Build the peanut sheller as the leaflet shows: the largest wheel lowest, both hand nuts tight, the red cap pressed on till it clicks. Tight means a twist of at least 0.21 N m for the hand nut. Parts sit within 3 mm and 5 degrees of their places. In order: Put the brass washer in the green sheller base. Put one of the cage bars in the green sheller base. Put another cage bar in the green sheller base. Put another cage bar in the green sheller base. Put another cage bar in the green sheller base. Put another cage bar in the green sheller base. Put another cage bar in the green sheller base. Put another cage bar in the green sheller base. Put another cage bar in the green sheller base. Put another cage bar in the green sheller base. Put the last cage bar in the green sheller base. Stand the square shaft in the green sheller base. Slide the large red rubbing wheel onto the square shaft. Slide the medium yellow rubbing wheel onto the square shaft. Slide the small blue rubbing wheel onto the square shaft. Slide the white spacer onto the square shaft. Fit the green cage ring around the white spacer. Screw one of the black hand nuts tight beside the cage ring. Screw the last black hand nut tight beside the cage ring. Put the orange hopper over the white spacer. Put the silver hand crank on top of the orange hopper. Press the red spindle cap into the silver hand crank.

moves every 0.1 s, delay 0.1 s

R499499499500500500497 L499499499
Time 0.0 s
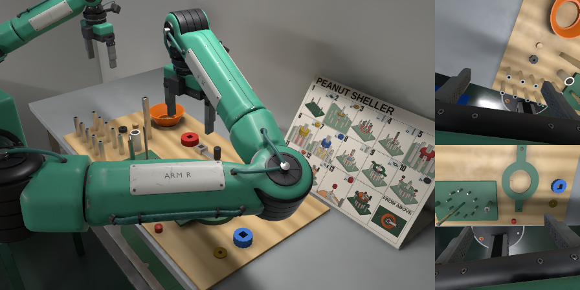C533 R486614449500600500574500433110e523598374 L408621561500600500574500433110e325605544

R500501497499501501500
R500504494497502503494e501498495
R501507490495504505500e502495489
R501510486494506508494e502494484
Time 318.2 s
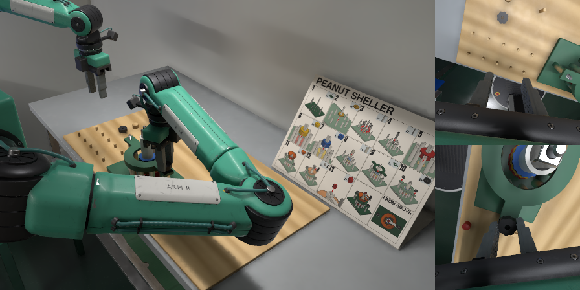C533 R469649456500600500540500591027e518620382 L413631521500600500574500433044e323560539

R500499499500500500515
hold
hold
hold
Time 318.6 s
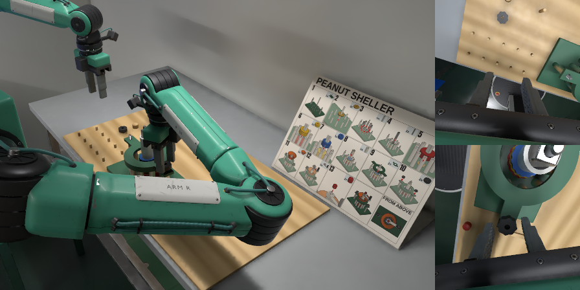C533 R469649456500600500541500591042e518620382 L413631521500600500574500433044e323560539

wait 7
R499499499500493500500
R499500499500481500500
R499500499500472500500
R499499499500469500500
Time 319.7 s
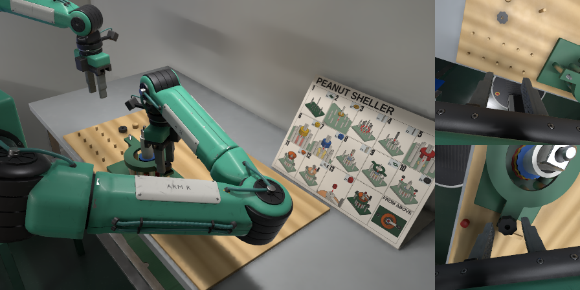C533 R469649456500600500528500596042e519619382 L413631521500600500574500433044e323560539

R500499499500469500500
R500499499500469500500
R500499499501469500500
R500499499501469500500
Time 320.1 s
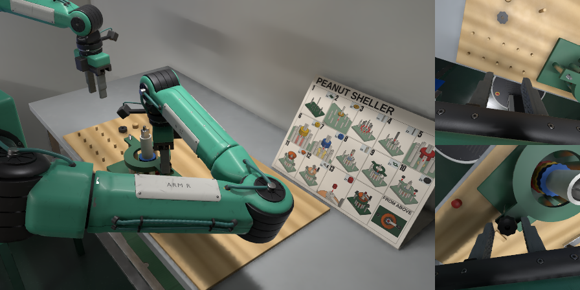C533 R469649456500600499482500598042e519618382 L413631521500600500574500433044e323560539

R500499499500469499500
R499499499500469499500
R499499499500469500500
R499499499500469500500
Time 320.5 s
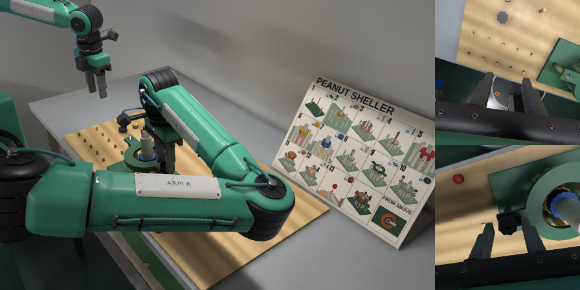C533 R469649456501600500440500580042e519616382 L413631521500600500574500433044e323560539

R500499499500469500500
R500499499500469500500
R500499499500469500500
R499499499500469500500
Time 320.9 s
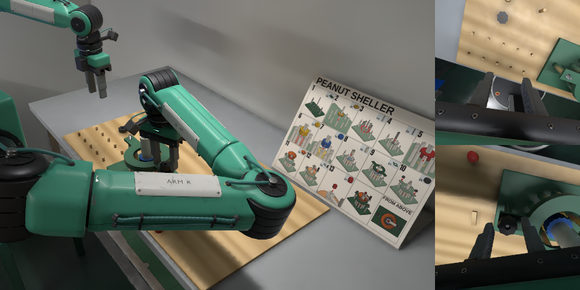C533 R469649456500600500410500545042e520615382 L413631521500600500574500433044e323560539

R499500499500469500500
R500500499500469500500
R500499499500469500500
R499499499500469500500
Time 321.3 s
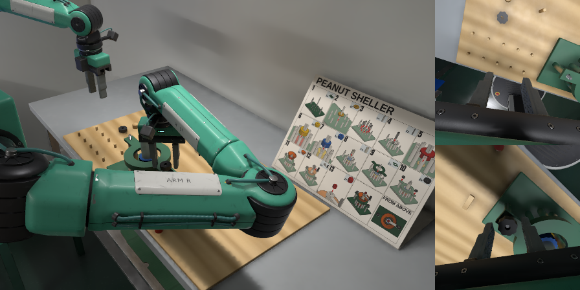C533 R469649456501600500400501499042e520614381 L413631521500600500574500433044e323560539

R499499499500469500500
R499499499500469500500
R499499500500469500500
R499499500500470500500
